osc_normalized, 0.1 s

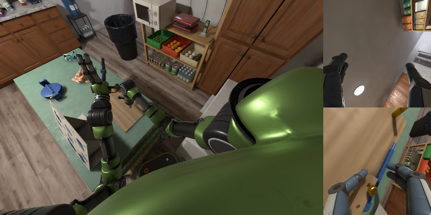R 641 -18 85, 53 -7 -84, 75 -42 51, 42, tips 0 -30 145, 12 29 146, -12 29 147. L 556 49 535, 61 -23 76, 72 -26 -65, 126, tips 0 75 145, 12 -74 147, -12 -74 147. Base. Camera 94 -28 818, 45 -22 -87, -43 -90 0

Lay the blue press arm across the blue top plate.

[0.029, -0.051, 0.003, 0.043, 0.096, -0.155, 0.33, 0.000, 0.000, 0.000, 0.000, 0.000, 0.000, 0.000, 0.000, 0.000, 0.000, 0.000, 0.000, 0.000, 0.000, 0.000, -1.00, 0.000, 0.000, 0.000, 0.000, 0.000, 0.000, 0.000, 0.000, 0.000, 0.000, 0.000, 0.000]
